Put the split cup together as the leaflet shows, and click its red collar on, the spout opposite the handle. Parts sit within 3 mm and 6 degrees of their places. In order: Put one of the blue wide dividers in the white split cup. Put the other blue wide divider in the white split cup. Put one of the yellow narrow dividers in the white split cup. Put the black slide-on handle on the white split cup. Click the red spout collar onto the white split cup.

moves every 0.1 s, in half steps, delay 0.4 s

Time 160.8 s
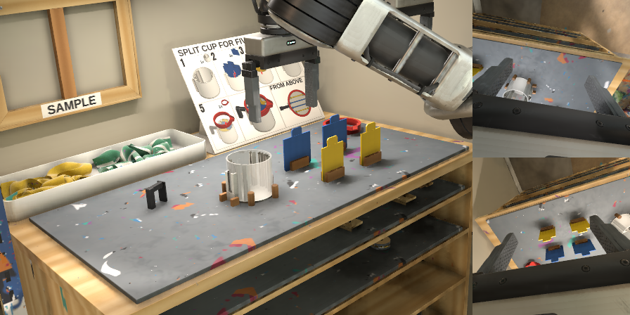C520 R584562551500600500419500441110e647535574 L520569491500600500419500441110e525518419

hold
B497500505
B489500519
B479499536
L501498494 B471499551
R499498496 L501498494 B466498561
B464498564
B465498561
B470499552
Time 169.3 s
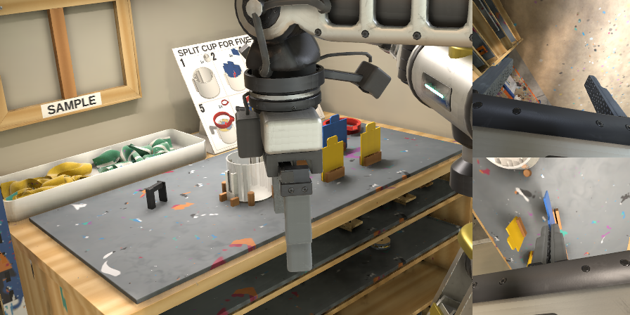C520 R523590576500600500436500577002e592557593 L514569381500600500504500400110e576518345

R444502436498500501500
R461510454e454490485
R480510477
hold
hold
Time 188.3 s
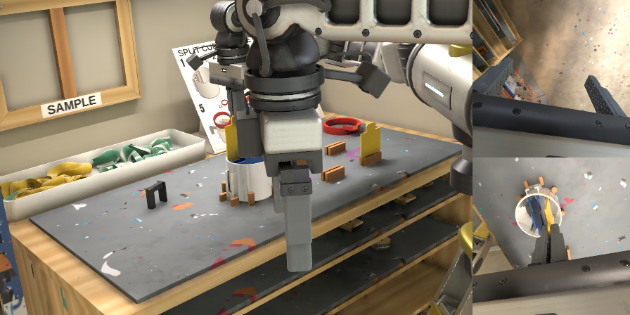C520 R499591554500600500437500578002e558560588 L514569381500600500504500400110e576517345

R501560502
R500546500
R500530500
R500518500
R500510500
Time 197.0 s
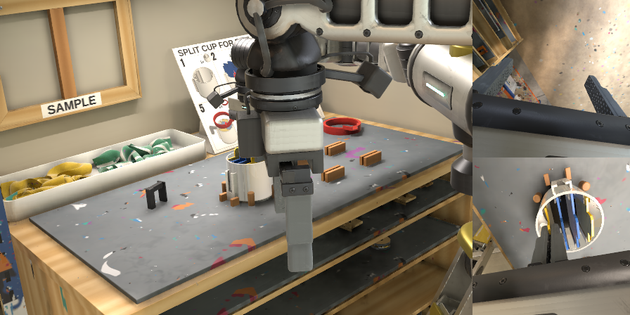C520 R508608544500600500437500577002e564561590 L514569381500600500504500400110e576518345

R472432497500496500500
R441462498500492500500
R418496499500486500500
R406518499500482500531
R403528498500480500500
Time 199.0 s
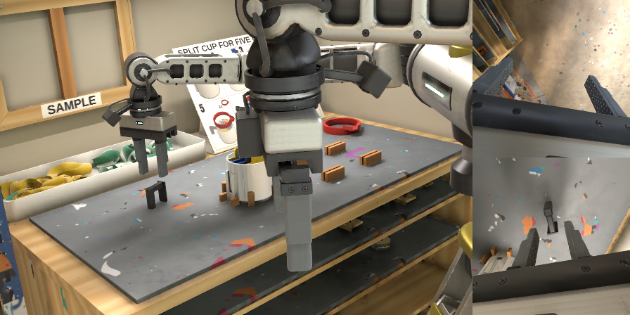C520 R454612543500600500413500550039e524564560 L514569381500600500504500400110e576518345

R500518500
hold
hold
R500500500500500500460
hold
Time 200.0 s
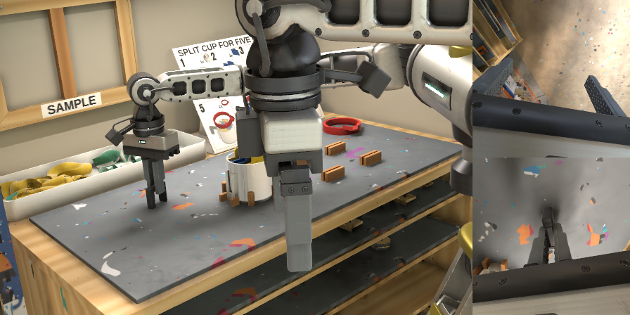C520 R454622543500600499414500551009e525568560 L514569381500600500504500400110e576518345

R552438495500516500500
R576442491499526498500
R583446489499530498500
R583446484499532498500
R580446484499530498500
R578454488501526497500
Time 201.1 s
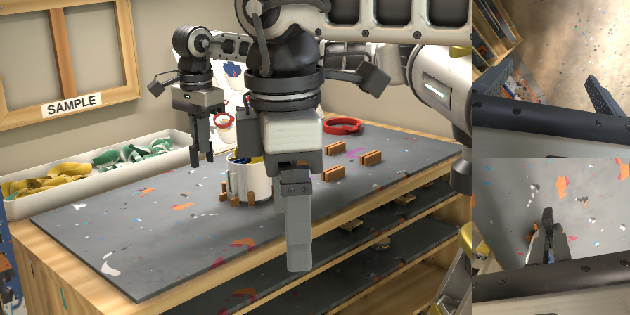C520 R482598539499600500435499576009e541562578 L514569381500600500504500400110e576518345

hold
R500502500
R503506501
R504510499
R504512499
R503512501
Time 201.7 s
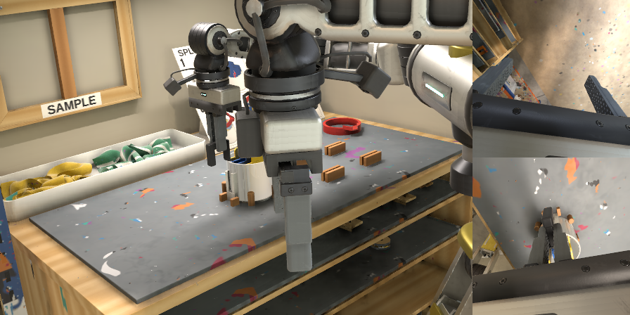C520 R489599538500600500437500578009e544562580 L514569381500600500504500400110e576518345

R502512503
R502510503
R502510503
R504510502
R503510501
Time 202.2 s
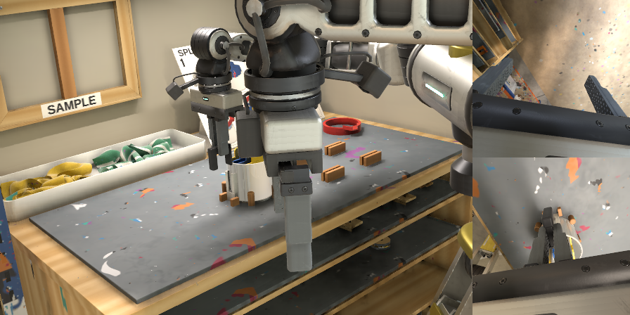C520 R490601538500600500437500577009e545563581 L514569381500600500504500400110e576518345

R500512500
R500512500
R500512500
R500512500
hold
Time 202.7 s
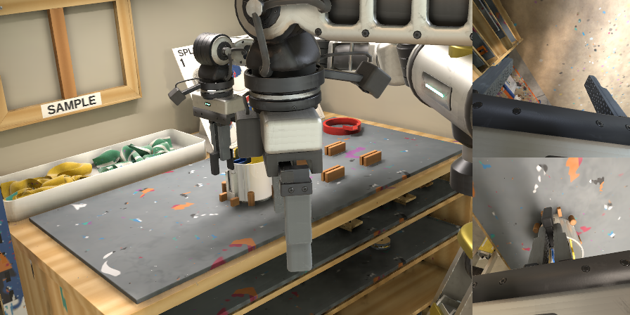C520 R490604538500600500437500578009e546564582 L514569381500600500504500400110e576518345

hold
hold
R499518498
R498534497
R499538498
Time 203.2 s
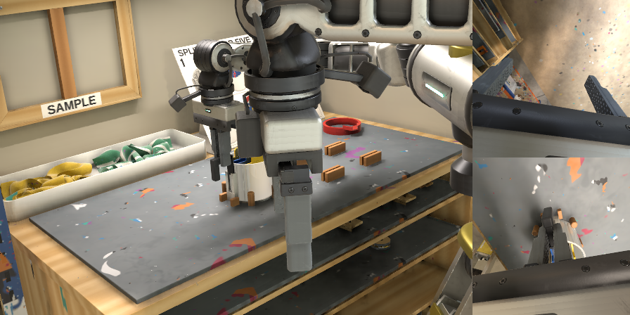C520 R490607538500600500437500577009e547565582 L514569381500600500504500400110e576518345

R502530499
R502522499
R502514499
hold
hold
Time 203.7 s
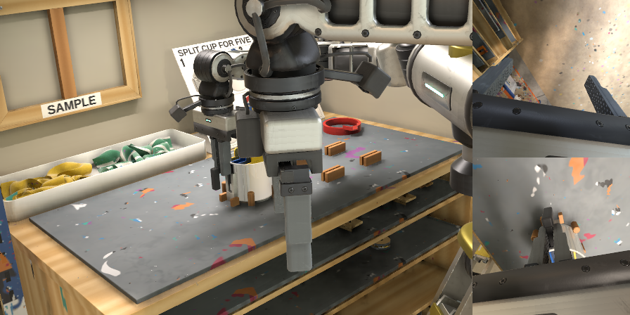C520 R490613538501600500437500577009e547566582 L514569381500600500504500400110e576518345

hold
R500500500500500500521
hold
hold
hold
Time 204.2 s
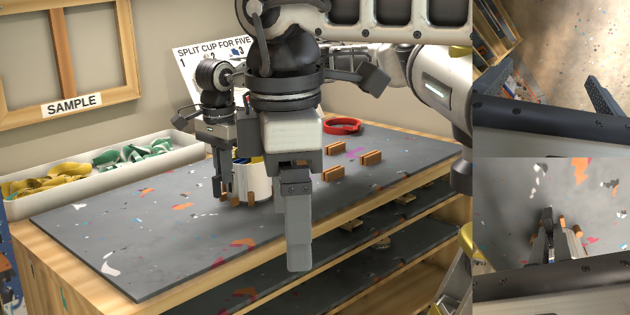C520 R491616538500600500437500577009e547567582 L514569381500600500504500400110e576518345

R500474500
R500428500
R510408515500498500500
R527426542500494500500
R545456569500490500540
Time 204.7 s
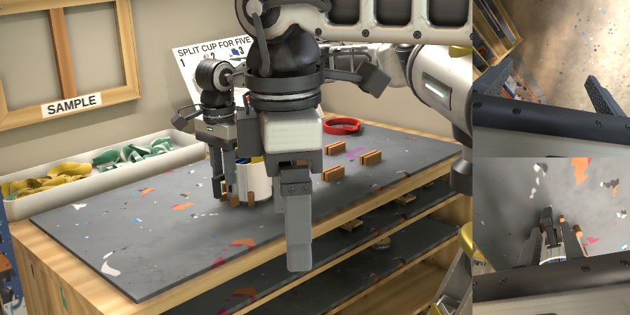C520 R491616538501600500437500577030e547567582 L514569381500600500504500400110e576518345

R558480586500484500540
R563496593500480500540
R561500594499478498540
R563500593499478498536
R567502592500478500500
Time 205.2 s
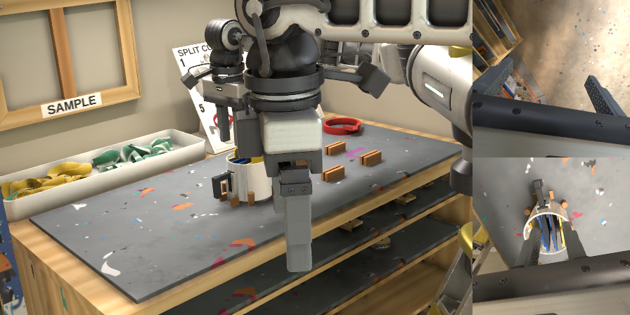C520 R497598549500600500432500574050e554561586 L514569381500600500504500400110e576518345

R570508593502476499500e599476505
R567514592502476499500e589480497
R563518593500478500500e580480491
R561522594500478500500e569480489
R563522593500478500500e561486487
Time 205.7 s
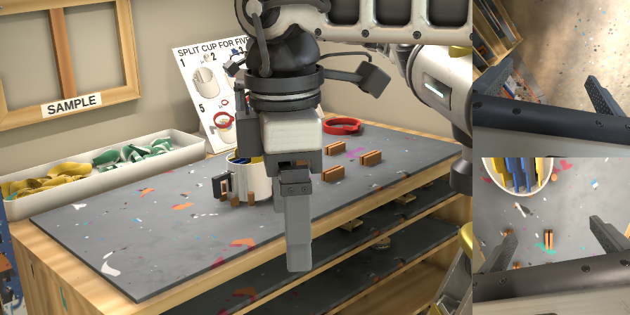C520 R515598575500600500419500558110e582554593 L514569381500600500504500400110e576518345

R563520590500478500500
R563522590502476499500
R561522589502476499500
R561522589500478500500
R559520591500478500500e516504495
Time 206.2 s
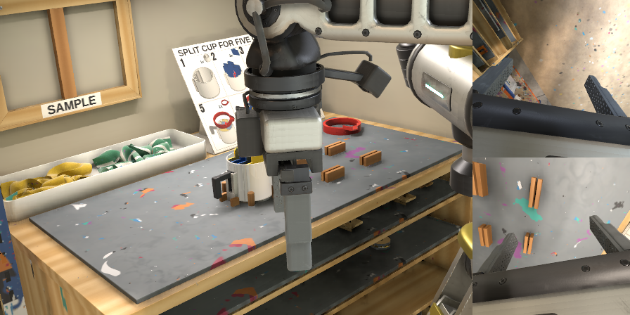C520 R533604600500600499408500539110e603549591 L514569381500600500504500400110e576518345

R560520592503478501500e509510499
R561524589503476501500
R561524587502478499500
R561522587502480499500
R558518582500486500500
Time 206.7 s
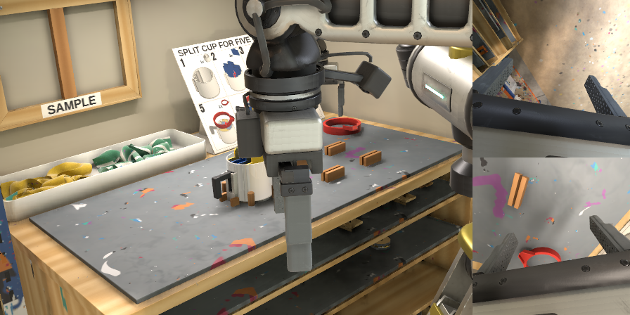C520 R550610625500600499402500519110e611548588 L514569381500600500504500400110e576518345

R547514569500492500500
R531510547502496499500
R511504521
hold
hold
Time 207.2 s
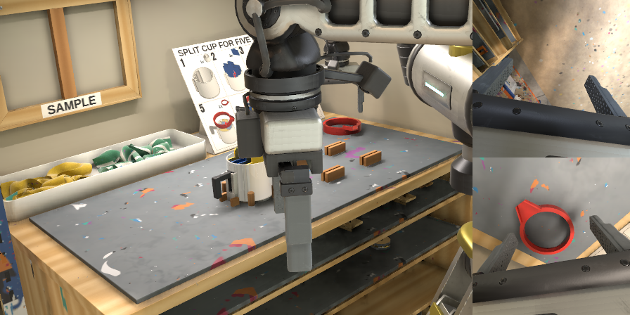C520 R566615648500600499400500502110e608550590 L514569381500600500504500400110e576518345

hold
R496528501
R494556502e486520504
R494556502
R498538501500500500460
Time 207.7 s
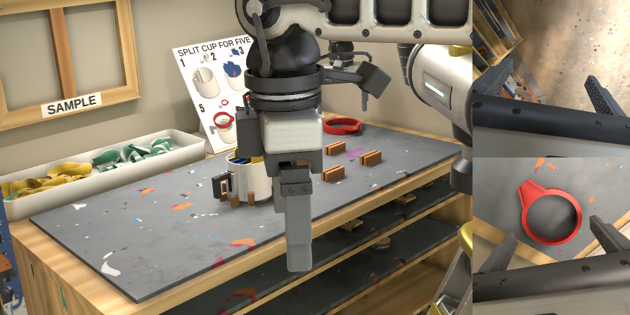C520 R569616652500600500400500501110e605551591 L514569381500600500504500400110e576518345

R502518499500500500460
R502506499500500500460
R500504500500500500490
R499500498500500500490
R493476490500498500490
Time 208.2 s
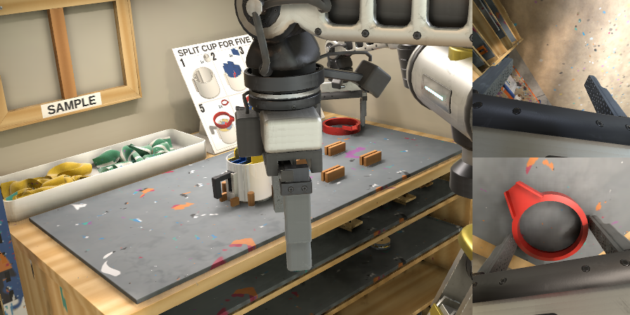C520 R568627653500600500400500501103e602554591 L514569381500600500504500400110e576518346

R485450477500496500500
R467448450500486500500
R452464426500472500500e537486488
R446470413498458501500
R448470410498450501500
R449470411498446501500
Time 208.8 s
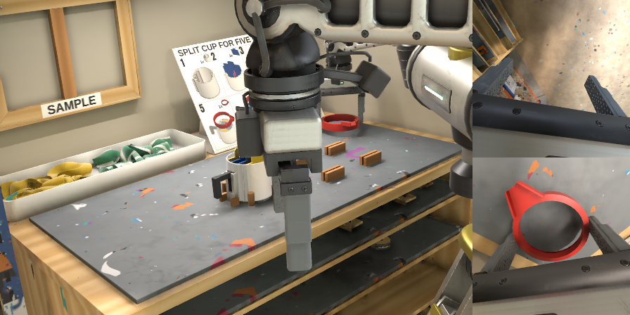C520 R566622650500600500400500500103e605552591 L514569381500600500504500400110e576518345

R447472411497444499500
R445472412499444498500e497502502
R444472410499446498500e489506505
R442474411498446501500e479506509
R443478408497446499500e472508511
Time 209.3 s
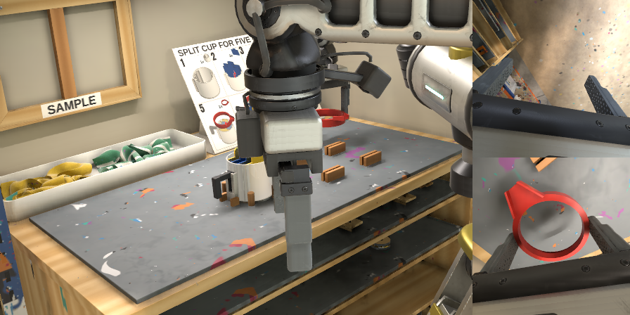C520 R553613628500600501408500461103e613548588 L514569381500600500504500400110e576518345

R442476411498446501500e463506512
R446476413500446500500e454510513
R443472413500446500500e445514514
R441472412498446501500
R441478409499446498500
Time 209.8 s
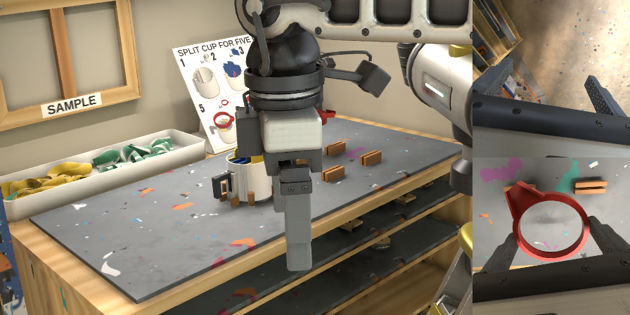C520 R538605603500600500439500421103e608549589 L514569381500600500504500400110e576517345

R443484408499446498500
R443492408500446500500
R444498410498448501500
R445502412498458501500
R448508417500470500500
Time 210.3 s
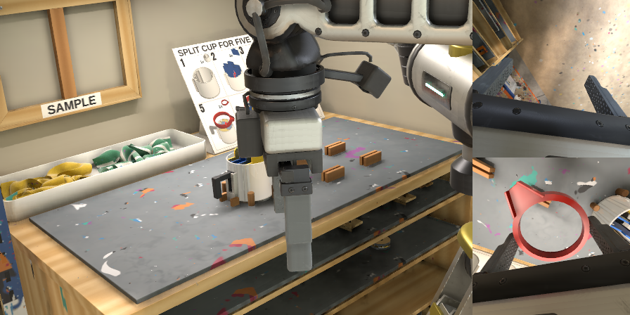C520 R522598579500600500487500401103e592553593 L514569381500600500504500400110e576518345

R462524439500484500500
R480538465
R494528487
hold
R500500500
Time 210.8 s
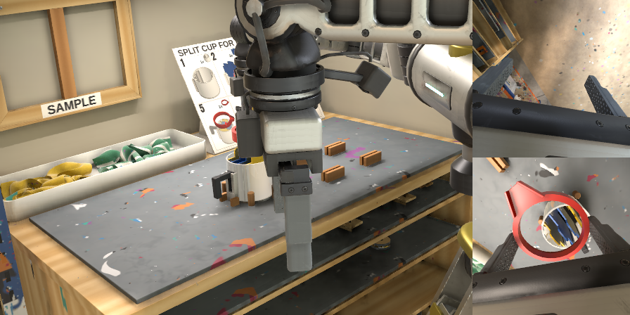C520 R507598554500600500529500404103e567557591 L514569381500600500504500400110e576518345

hold
hold
R496504498
R493508497
R495514496
R498516497
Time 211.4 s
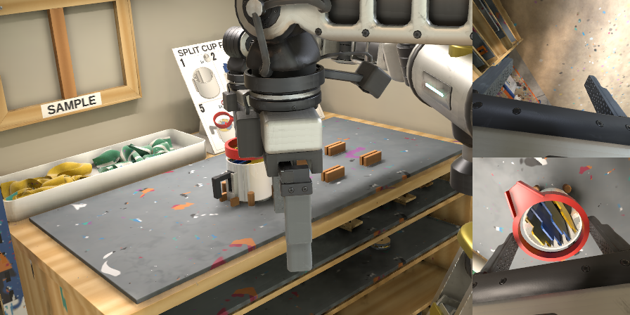C520 R504603550500600500531500405103e563559590 L514569381500600500504500400110e576518345

R499518498
R500518500
R500514500
hold
R498504501
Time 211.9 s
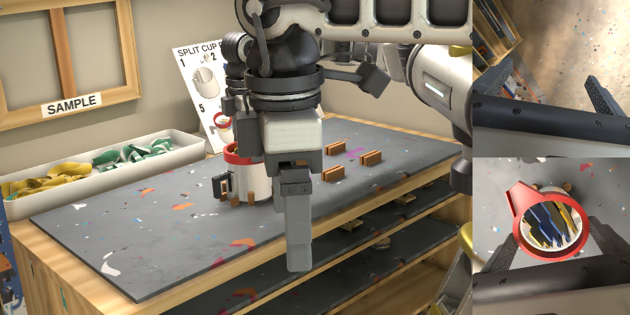C520 R503606549500600500531500405103e562560589 L514569381500600500504500400110e576518345

R500500500
R500494500
R500488500
hold
hold
hold
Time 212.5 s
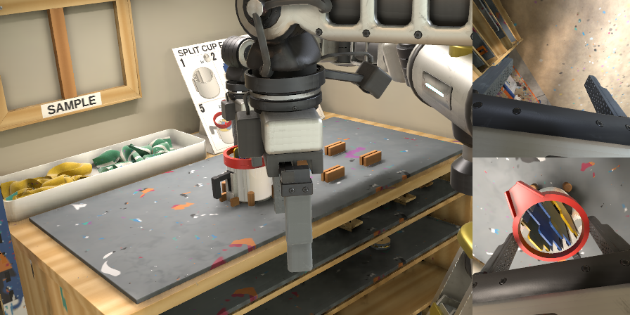C520 R503608549500600500531500405103e562560589 L514569381500600500504500400110e576518345

R500504500
R500510500500498500514
R500508500
R500498500500500500500
R500474500
